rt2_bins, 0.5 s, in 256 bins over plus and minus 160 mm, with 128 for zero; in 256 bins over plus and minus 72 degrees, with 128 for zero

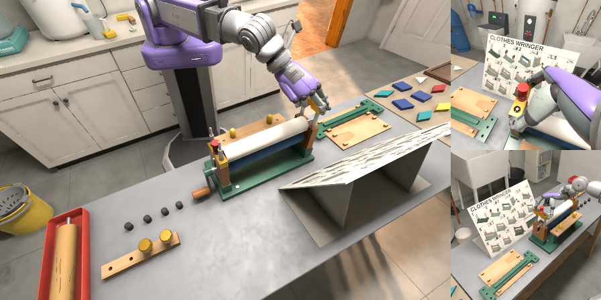R 527 469 231, -20 49 -85, 92 39 1, 78, tips 17 0 123, 24 93 122, 7 93 123, -8 29 64, -17 31 56. Base. Camera 991 240 586, -65 -4 -76, 2 100 -7

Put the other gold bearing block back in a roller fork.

0 128 128 103 128 128 128 81 128 128 128 128 127 128 128 128 128 128 128 128 128 128 128 128 128 128
